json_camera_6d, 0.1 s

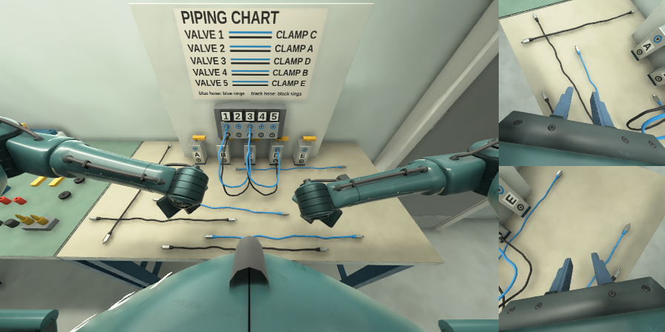R 207 131 507, 39 30 87, 71 51 -49, 36. L -203 103 489, -43 31 85, 66 -53 53, 33. Base. Head 0 45. Camera 567, 0 -71 -71
{"right": {"position": [0.207, 0.131, 0.507], "rotation": [0.589, -0.808, 0.016, 0.708, 0.506, -0.493], "gripper": 0.036}, "left": {"position": [-0.203, 0.103, 0.489], "rotation": [-0.616, -0.787, -0.026, 0.658, -0.533, 0.531], "gripper": 0.033}, "base": [0.000, 0.000, 0.000], "head": [-0.001, 0.787]}

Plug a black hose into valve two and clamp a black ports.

{"right": {"position": [0.214, 0.165, 0.486], "rotation": [0.664, -0.746, -0.051, 0.596, 0.568, -0.568], "gripper": 0.039}, "left": {"position": [-0.225, 0.149, 0.478], "rotation": [-0.691, -0.716, -0.098, 0.535, -0.599, 0.596], "gripper": 0.033}, "base": [0.000, 0.000, 0.000], "head": [-0.001, 0.784]}
